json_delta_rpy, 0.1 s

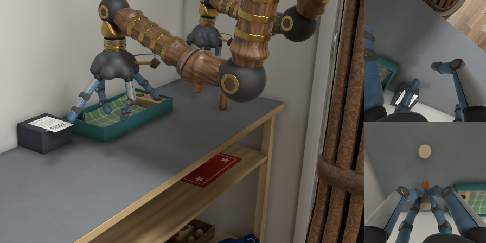R 721 -315 125, 11 1 -99, 60 80 8, 17, tips 0 -17 179, 18 0 179, 0 20 179, -19 0 179. L 548 262 159, 0 0 -100, -100 7 0, 50, tips 0 35 179, 146 0 157, 0 -35 179, -145 0 158. Base. Camera -531 1216 700, 61 -70 -37, -75 -67 3

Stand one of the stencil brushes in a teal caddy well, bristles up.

{"right": {"position": {"x": 8.4, "y": 11.6, "z": 9.0}, "grip": 0.01, "thumb": {"thumb_x": 0.0, "thumb_y": 1.5, "thumb_z": -0.9}, "index": {"index_x": -2.0, "index_y": 0.0, "index_z": -1.0}, "middle": {"middle_x": 0.0, "middle_y": -1.5, "middle_z": -1.0}, "ring": {"ring_x": 1.5, "ring_y": 0.0, "ring_z": -1.0}}}
